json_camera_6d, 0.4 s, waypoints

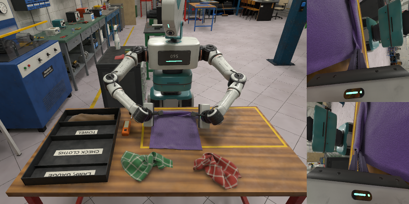R 20 75 1172, 32 3 95, -1 100 -3, 5. L 245 80 1155, -20 2 98, 2 -100 3, 3. Base. Camera 1535, -2 -85 -53
{"right": {"position": [0.020, 0.075, 1.172], "rotation": [0.947, 0.003, -0.320, -0.014, 0.999, -0.031], "gripper": 0.005}, "left": {"position": [0.245, 0.080, 1.155], "rotation": [-0.979, -0.024, -0.202, 0.018, -0.999, 0.029], "gripper": 0.003}, "base": [0.000, 0.000, 0.000]}

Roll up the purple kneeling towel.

{"right": {"position": [0.020, 0.074, 1.172], "rotation": [0.948, 0.007, -0.318, -0.016, 1.000, -0.025], "gripper": 0.019}, "left": {"position": [0.245, 0.079, 1.156], "rotation": [-0.980, -0.022, -0.200, 0.016, -0.999, 0.029], "gripper": 0.017}, "base": [0.000, 0.000, 0.000]}
